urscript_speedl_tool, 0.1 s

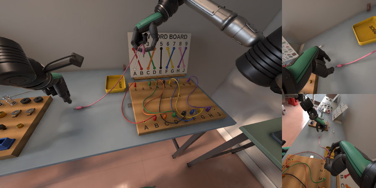R 16 140 389, -1 95 -30, -100 1 4, 2, tips 19 33 107, 21 56 109, 7 45 63, -10 43 56, -22 42 51. L -271 279 259, 2 100 3, 56 2 -83, 12, tips 15 -27 124, 15 -66 125, 7 -43 74, -10 -40 66, -21 -39 60. Base. Camera 1164, 4 69 73, 100 -6 0

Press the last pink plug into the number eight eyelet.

speedl(in_tool([0.000, 0.000, 0.000, 0.00, 0.00, 0.00]), a=5) # right
rq_move(255) # right
set_thumb([0.000, 0.000, 0.000]) # right
set_index([0.000, 0.000, 0.000]) # right
set_middle([0.000, 0.000, 0.000]) # right
set_ring([0.000, 0.000, 0.000]) # right
set_little([0.000, 0.000, 0.000]) # right
speedl(in_tool([0.002, 0.005, 0.028, 0.00, 0.00, 0.00]), a=5) # left
rq_move(222) # left
set_thumb([0.000, 0.000, 0.000]) # left
set_index([0.000, 0.000, 0.000]) # left
set_middle([0.000, 0.000, 0.000]) # left
set_ring([0.000, 0.000, 0.000]) # left
set_little([0.000, 0.000, 0.000]) # left
set_base([0.000, 0.000, 0.00])
